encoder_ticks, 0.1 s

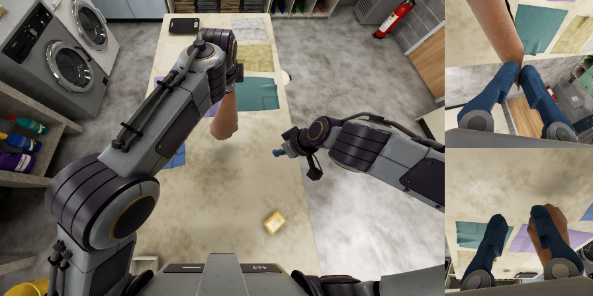R joints 156 30 31 117 39 -33 -44, 383 -190 1086, 18 15 -97, -56 83 3, 26. L joints 137 -18 26 49 17 -57 -79, 546 -18 1188, 42 -17 -89, 90 1 43, 1. Torso joints 512. Base. Head 0 69. Camera 216 0 1529, 36 0 -93, 0 -100 0
3820,2387,2405,3381,2490,1675,1549,26,3602,1846,2343,2604,2244,1400,1144,1,512,0,0,2048,2049,2830

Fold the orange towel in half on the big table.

3835,2382,2393,3468,2493,1820,1560,26,3625,1833,2372,2644,2257,1419,1170,0,512,0,0,2048,2050,2830
